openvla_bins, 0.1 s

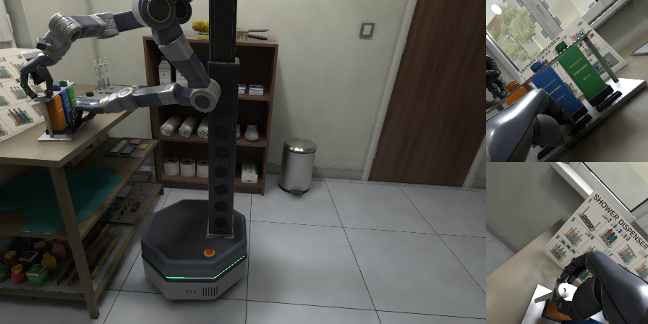R -671 -223 983, -6 89 44, -100 -2 -8, 29, tips 13 24 124, 24 68 125, 6 68 124, -10 42 56, -22 41 52. L -637 -156 1154, -62 70 36, 79 55 28, 0, tips 12 -48 122, 21 -49 125, 4 -52 127, -12 -47 121, -28 -49 110. Base. Camera 1199, 5 -89 -45

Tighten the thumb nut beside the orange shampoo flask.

128 128 128 128 128 128 102 128 129 128 128 128 128 128 128 128 128 127 132 129 127 131 128 128 128 128 128 128 0 128 128 128 128 128 128 128 128 128 128 128 128 128 128 128 128 128 128
